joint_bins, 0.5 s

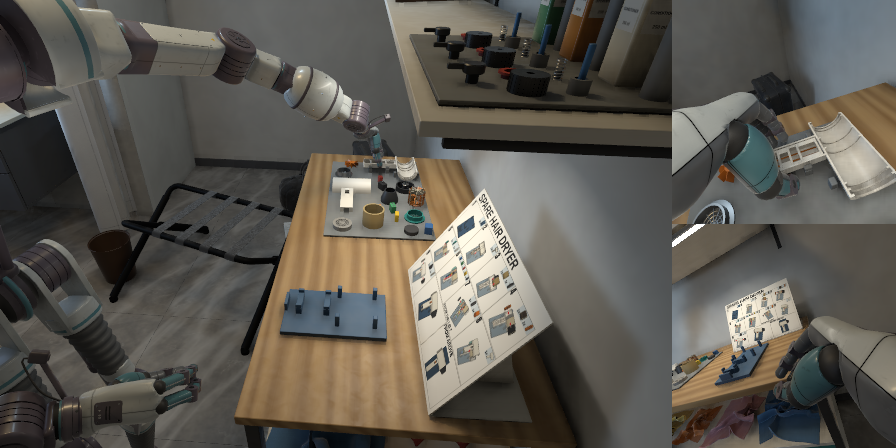R joints -4 43 -38 123 22 -9 60, 383 4 67, 8 86 -50, 97 5 25, 6, tips 22 45 153, 30 71 155, 6 71 154. L joints 39 79 -63 48 -123 41 -69, 426 1078 60, 32 11 -94, 34 -94 0, 58, tips 22 -19 153, 30 -97 155, 6 -97 154. Torso joints 560. Base. Camera 817 -338 728, -31 77 -56, 92 38 2

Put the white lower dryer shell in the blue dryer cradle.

128 128 128 128 128 128 128 14 128 128 128 128 128 128 128 128 128 128 126 128 126 127 127 128 124 128 128 128 128 129 128 128 128 128 128 128 128 128
